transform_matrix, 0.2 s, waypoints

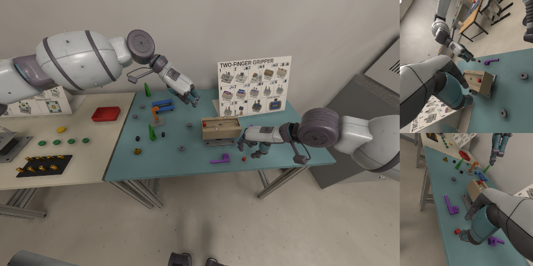R 531 -130 75, 1 4 -100, 44 90 5, 18, tips 21 31 154, 22 85 155, 9 54 93. L 656 142 197, 31 -25 -92, 42 90 -11, 10, tips 21 -37 153, 23 -79 155, 9 -54 93. Base. Head 11 51. Camera 203 14 560, 62 12 -77, 18 -98 0
right matrix: -0.897 0.441 0.014 0.531 0.441 0.896 0.044 -0.130 0.007 0.046 -0.999 0.075; gripper: 0.018; thumb: 0.021 0.031 0.154; index: 0.022 0.085 0.155; middle: 0.009 0.054 0.093
left matrix: -0.854 0.418 0.309 0.656 0.350 0.902 -0.253 0.142 -0.384 -0.108 -0.917 0.197; gripper: 0.010; thumb: 0.021 -0.037 0.153; index: 0.023 -0.079 0.155; middle: 0.009 -0.054 0.093
base: 0.000 0.000 0.000
head: 0.185 0.885

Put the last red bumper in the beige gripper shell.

right matrix: -0.896 0.443 0.015 0.531 0.444 0.895 0.047 -0.131 0.007 0.049 -0.999 0.075; middle: 0.009 0.054 0.092
left matrix: -0.938 0.161 0.307 0.658 0.125 0.983 -0.134 0.167 -0.323 -0.087 -0.942 0.216; gripper: 0.011; thumb: 0.022 -0.036 0.153; index: 0.023 -0.080 0.155
base: 0.001 0.000 0.000
